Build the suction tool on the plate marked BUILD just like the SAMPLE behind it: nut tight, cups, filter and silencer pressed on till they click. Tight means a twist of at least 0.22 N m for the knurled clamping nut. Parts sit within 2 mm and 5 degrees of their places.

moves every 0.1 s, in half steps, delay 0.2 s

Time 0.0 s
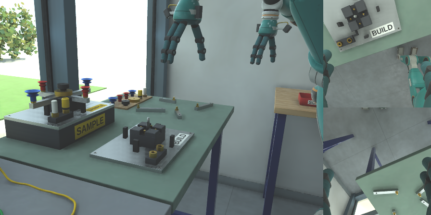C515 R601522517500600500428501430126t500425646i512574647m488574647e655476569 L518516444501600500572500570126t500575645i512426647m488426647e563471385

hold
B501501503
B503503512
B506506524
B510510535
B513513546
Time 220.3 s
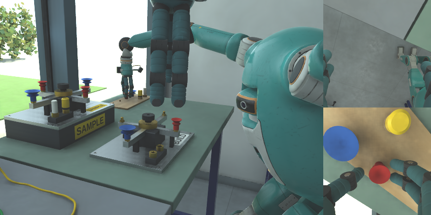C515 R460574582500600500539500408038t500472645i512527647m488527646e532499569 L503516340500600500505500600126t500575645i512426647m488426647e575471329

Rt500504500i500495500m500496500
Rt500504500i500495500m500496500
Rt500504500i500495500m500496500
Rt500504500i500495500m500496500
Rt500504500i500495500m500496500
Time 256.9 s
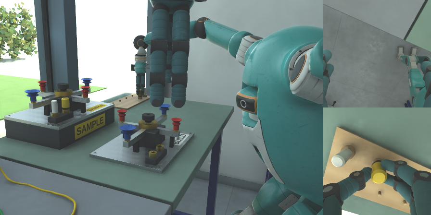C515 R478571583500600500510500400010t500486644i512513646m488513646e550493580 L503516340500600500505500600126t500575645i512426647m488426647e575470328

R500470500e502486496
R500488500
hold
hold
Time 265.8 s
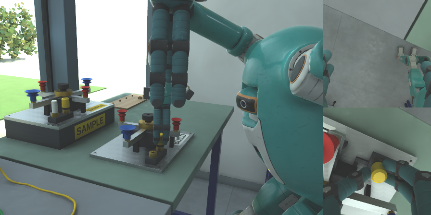C515 R502567421500600495508495400016t500483645i512516647m488516647e516480492 L503516340500600500505500600126t500575645i512426647m488426647e575471328

R500490500t500496500i500506500m500505500
R500464500
R497440510500498500500t500496501i500504500
R494430538e510462543
R492438570500496500500t500498501i500501500m500502500e511458571
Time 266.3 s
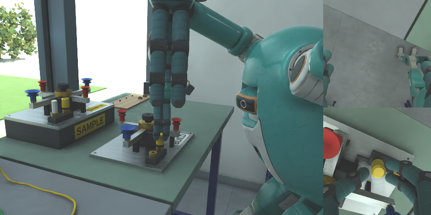C515 R502562421500600495508495400025t500479645i512521647m488520647e516479493 L503516340500600500505500600126t500575645i512426647m488426647e575471328

R489456602t500498500e509466597
R488478622501496498500e507482614
R486492630503496499500e513490616
R485504631503496499500e518500615
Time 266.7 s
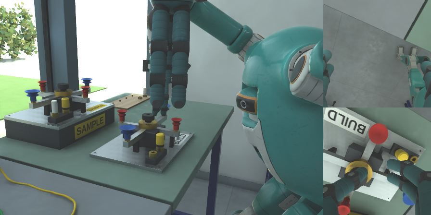C515 R500551435500600495510495401028t500477646i512522647m488522647e518471507 L503516340500600500505500600126t500575645i512426647m488426647e575471328

R486504630503496499500e525504614
R486504630503494499500e531510608
R486504630502494501500e539514605
R486506630502496501500e546516600
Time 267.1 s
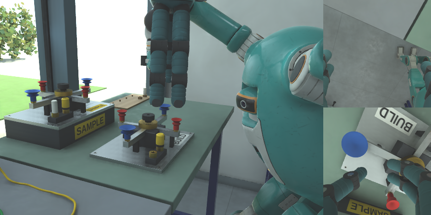C515 R497550466500600496514496401029t500476646i512523647m488523647e522470533 L503516340500600500505500600126t500575645i512426647m488426647e575471328

R485504631503496499500e551518593
R486504630503494499500e553524585
R486504630503494499500e558526581
R484502629502496501500e557526569
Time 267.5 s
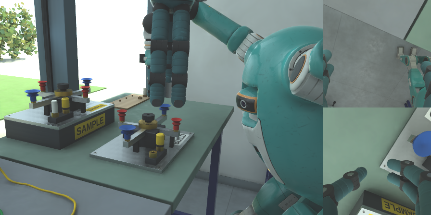C515 R494552494501600497517496402029t500476646i512523647m488523647e532474555 L503516340500600500505500600126t500575645i512426647m488426647e575471328

R486504630502496501500e558528563
R486504630504494502500e556526553
R486504630e552524544
R484504629503496499500
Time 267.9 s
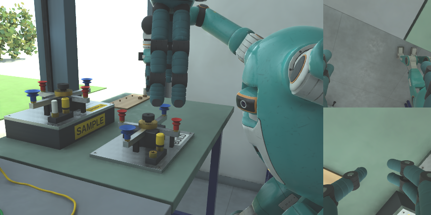C515 R491552522500600497521497402029t500476646i512523647m488523647e545480571 L503516340500600500505500600126t500575645i512426647m488426647e575471328

R484504629503494499500
R486504630502494501500
R486502630502496501500
R486504630502496501500e517510511
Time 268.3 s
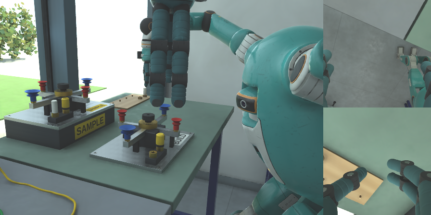C515 R487553550501600498525498403029t500476646i512523647m488523647e555485579 L503516340500600500505500600126t500575645i512426647m488426647e575470328

R484506629504496502500e506508505
R484508624504496502500e497508501
R488514613502496501500e487510498
R490518591502496501500
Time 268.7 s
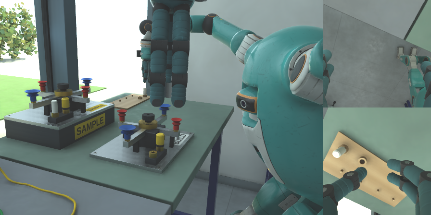C515 R484554578500600499528499404029t500476646i512523647m488523647e559488582 L503516340500600500505500600126t500575645i512426647m488426647e575470328

R492530559
R495534531
R498520513
R499506502
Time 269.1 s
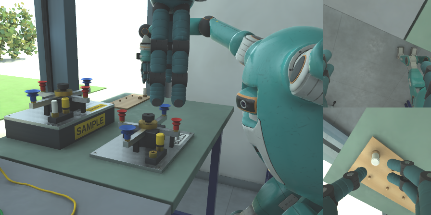C515 R483559595501600499530499405029t500476646i512523647m488523647e556491582 L503516340500600500505500600126t500575645i512426647m488426647e575471328

hold
hold
R500522500t500502499i500498499m500499499
R498544499t500507498i500494498m500495499
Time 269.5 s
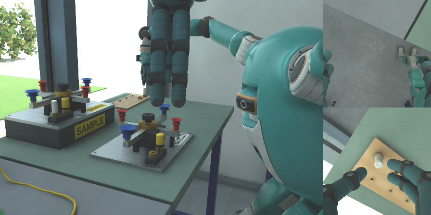C515 R483561596500600500530499405029t500476646i512523647m488523647e555492582 L503516340500600500505500600126t500575645i512426647m488426647e575471328

R498548499t500503499i500497499m500498499
R498538499t500508498i500494499m500494499
R501522498t500498501i500502501m500501501
Rt500503500i500498500m500497500
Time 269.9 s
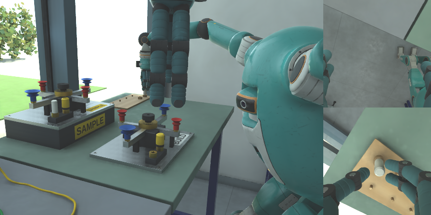C515 R482569596500600500530499405022t500480644i512519646m488520646e554494582 L503516340500600500505500600126t500575645i512426647m488426647e575471328

Rt500496502i500502501m500502501
Rt500502501i500497500m500497500
Rt500503501i500496501m500496501
Rm500496500
Rt500505500i500495500m500495500
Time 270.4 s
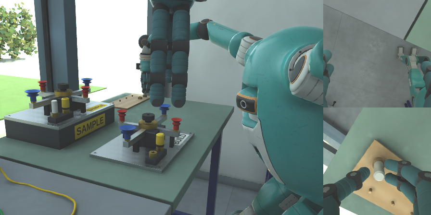C515 R482571596500600500530500405020t500481645i512518646m488518646e554494582 L503516340500600500505500600126t500575645i512426647m488426647e575471328

Rt500505500i500494500m500494500
Rt500505500i500494500
Rt500501500i500499500m500495500
hold
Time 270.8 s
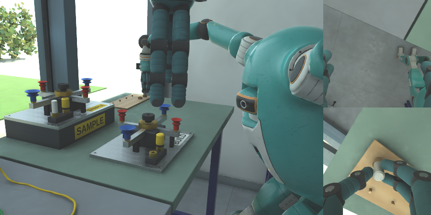C515 R482571596500600500530500405010t500486646i512513647m488513647e554494582 L503516340500600500505500600126t500575645i512426647m488426647e575471328

Rt500513494i500489495m500491496
Rt500525487i500480491m500483492
Rt500525487i500480491m500483491
R500490500t500522488i500480491
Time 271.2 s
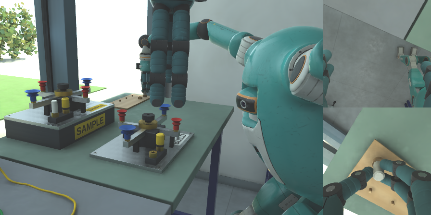C515 R482571596500600500530500405005t500488645i512511647m488509646e554494582 L503516340500600500505500600126t500575645i512426647m488426647e575471328

R500478500
R500466500m500485493
R500464500
R500474500
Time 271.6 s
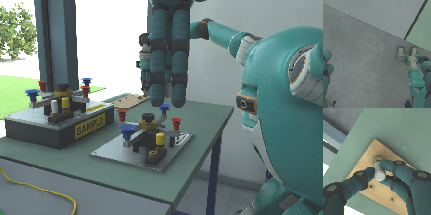C515 R482568596500600500530499405003t500490645i512511647m488508646e555494582 L503516340500600500505500600126t500575645i512426647m488426647e575471328

hold
hold
hold
R502486483e505488498
R505474460500498500500
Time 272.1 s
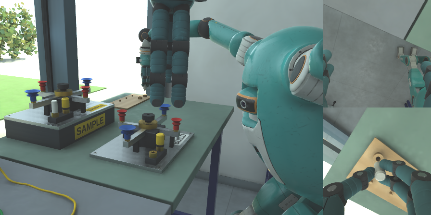C515 R482563596500600500530500405003t500490645i512511647m488508646e555493582 L503516340500600500505500600126t500575645i512426647m488426647e575471328

R506470431
R506478409500498500500
R507484389498498499500
R510486379499496497500e496486494
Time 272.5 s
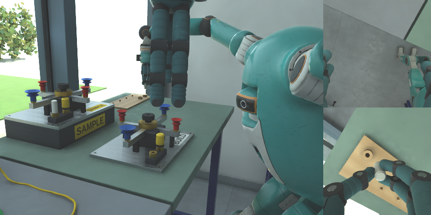C515 R483559588500600500531500405003t500490645i512511647m488508646e558490582 L503516340500600500505500600126t500575645i512426647m488426647e575471328

R510488375t500522487i500478489e487478487
R510488375498496499500t500525485i500476488m500482491
R511490373496496498500t500524486m500483491
R510490375496496498500t500522488i500478490m500484493
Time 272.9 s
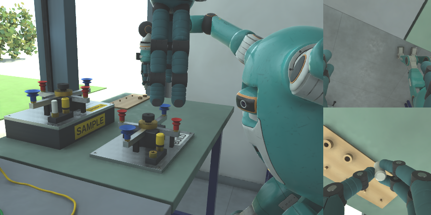C515 R485556563501600500533500405002t500490645i512511647m488508646e557487581 L503516340500600500505500600126t500575645i512426647m488426647e575470328

R510490375498496499500t500520489i500479490m500486493e458478468
R510488375498496499500e454472459
R510488375498496499500e450472452
R510488375498496499500e447474446
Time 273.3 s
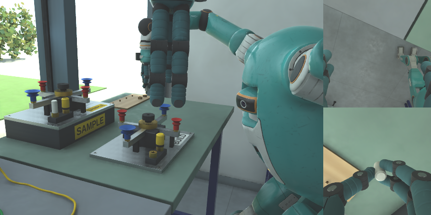C515 R487554535501600499536499407002t500490644i512511647m488508646e550483576 L503516340501600500505500600126t500575645i512426647m488426647e575470328

R508488374496496498500e446474439
R508488374496496498500e445476432
R511488373498496499500e446478425
R511488373498496499500e450478418
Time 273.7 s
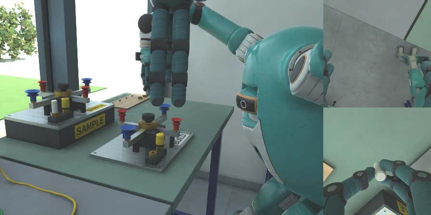C515 R489551509502600498538498408002t500490644i512511647m488508646e538477564 L503516340500600500505500600126t500575645i512426647m488426647e575471329

R510490375498496499500e452484413
R509488372497496501500e458484407
R509488372497496501500e462488402
R510488375498496499500e468492399
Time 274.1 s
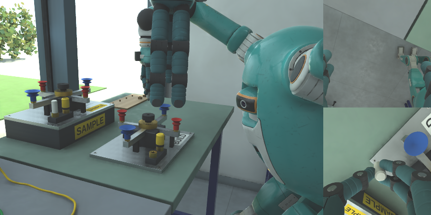C515 R491549481502600498541497409002t500490644i512511647m488508646e527473546 L503516340501600500505500600126t500575645i512426647m488426647e575470328

R510490375498496499500t500522488i500477489m500484493e474498397
R510488375498496499500t500520489i500479490m500486493e480502393
R510492375498496499500t500522488i500477489m500485493e486506390
R510498375498496499500e494512389
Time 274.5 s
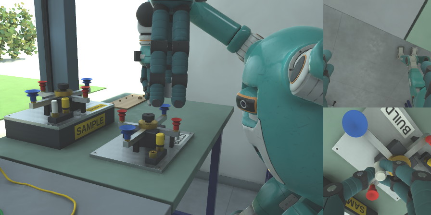C515 R493546454503600497543496410002t500490644i512511647m488508646e519471524 L503516340501600500505500600126t500575645i512426647m488426647e575470328

R510508375497496501500e499520387
R509524381t500524486i500475487m500482491e502532394
R507546403497498501500t500527483i500473485m500480489e501542409
R504562430498498499500t500528482i500472484m500479488e499548432
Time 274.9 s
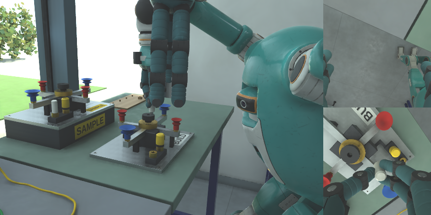C515 R495546427504600497546495411002t500490644i512511647m488508646e518474499 L503516340500600500505500600126t500575645i512426647m488426647e575470329

R501564462e495542462
R500552487t500526484i500474486m500481490e493528487
R500532500t500523487i500476488m500483492e496512500
R499512502t500520490i500479490m500486494
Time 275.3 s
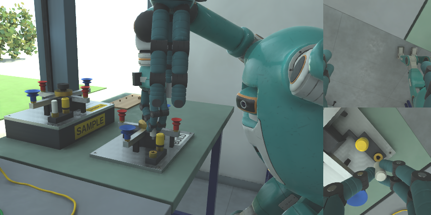C515 R497557411504600496547495412002t500491644i512511646m488508645e517483483 L503516340500600500505500600126t500575645i512426647m488426647e575470329

hold
hold
hold
R502504501
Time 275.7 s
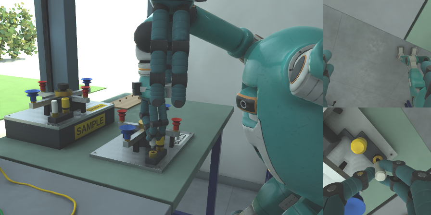C515 R497562411504600496547495412002t500490645i512511646m488508646e517485483 L503516340500600500505500600126t500575645i512426647m488426647e575471329

R503508499
R500512500
R500512500
R500512500
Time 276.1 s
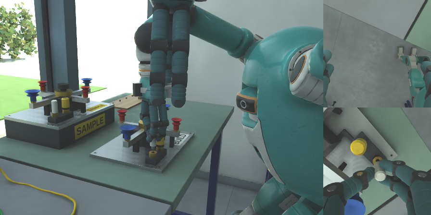C515 R497562411504600496547495412002t500490645i512511646m488508646e517485483 L503516340500600500505500600126t500575645i512426647m488426647e575471328

R501510498
R500510500
R500512500t500522488i500477489m500485493
R500512500t500520489i500479489m500486493
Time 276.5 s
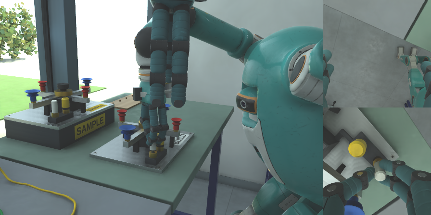C515 R497565411504600496547494412002t500490645i512511646m488508646e516487482 L503516340500600500505500600126t500575645i512426647m488426647e575471328

R500512500
Rt500522488i500477489m500485493
R500500500t500526485i500474487m500482491
Rt500527484i500473486m500481490
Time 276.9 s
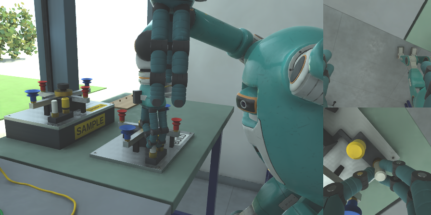C515 R497567411504600496547494412002t500490645i512511646m488508646e516488482 L503516340500600500505500600126t500575645i512426647m488426647e575471328

hold
hold
hold
hold
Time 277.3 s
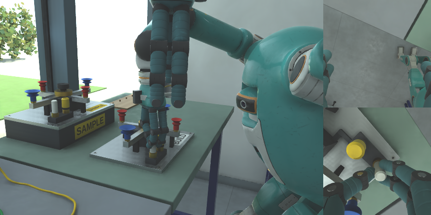C515 R497566411504600496547494412002t500490645i512511646m488508646e516488482 L503516340500600500505500600126t500575645i512426647m488426647e575471328

R500508500499498502500t500525485i500475487m500482491
R500516500t500520490i500479490m500487494
R500522500t500521489i500477489m500485493
R500528500t500524486i500475487m500483491
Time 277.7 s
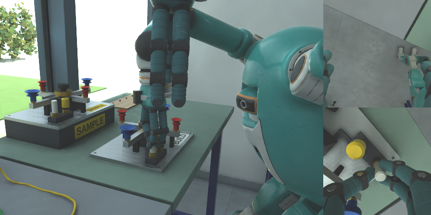C515 R497567411503600495548494412002t500491644i512511646m488508646e516488483 L503516340500600500505500600126t500575645i512426647m488426647e575471328

R498526499t500528483i500475488m500479489
Rt500529481i500474487m500478488
hold
Rt500528482
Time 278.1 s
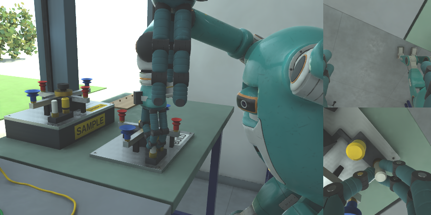C515 R497567411503600495548494412001t500491644i512511646m488507645e516488483 L503516340500600500505500600126t500575645i512426647m488426647e575471328

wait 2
R499516497
R499508497
R499502497
R499498497
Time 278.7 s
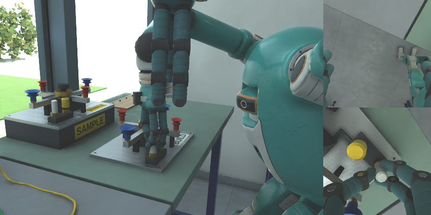C515 R497567411504600495548494412000t500492643i512512646m488503643e515488483 L503516340500600500505500600126t500575645i512426647m488426647e575471328

hold
R499498497
hold
Rm500484491
hold
hold
R499496497
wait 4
R500500500500500500500
hold
hold
hold
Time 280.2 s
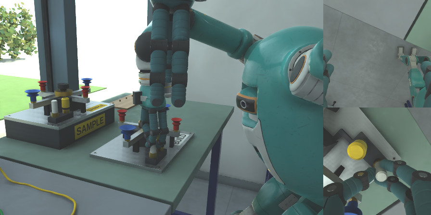C515 R497567411504600496548494412000t500492643i512512646m488503644e515488483 L503516340500600500505500600126t500575645i512426647m488426647e575471329

Rt500517491i500483493m500490495
Rt500503499i500497499m500498499
Rt500499500i500501500m500501500
Rt500498500i500502500m500502500
Rt500497500i500503500m500503500
hold
Rm500503500
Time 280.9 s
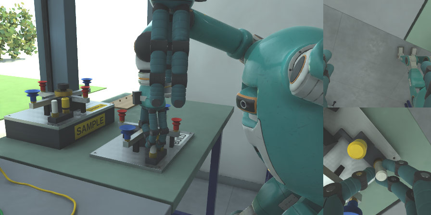C515 R497567411504600496548494412004t500489644i512515647m488504644e515488483 L503516340500600500505500600126t500575645i512426647m488426647e575471328

Rt500500499m500503500
R503490499t500496500i500503499m500512501
R503468499t500494501m500516502
R504444500499500502500i500503499m500518502
R510426507t500495501i500501500m500513502
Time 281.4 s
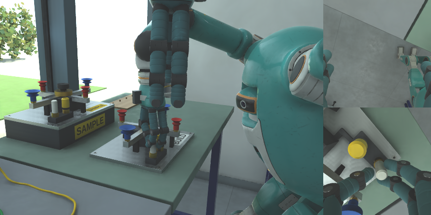C515 R497566411504600496548495412011t500486644i512518647m488509644e515488483 L503516340501600500505500600126t500575645i512426647m488426647e575471329

R520420522t500491501i500506500m500509501e514444525
R539422542502500501500t500484501i500513501m500511501
R557428560504500502500
R567442572i500509500
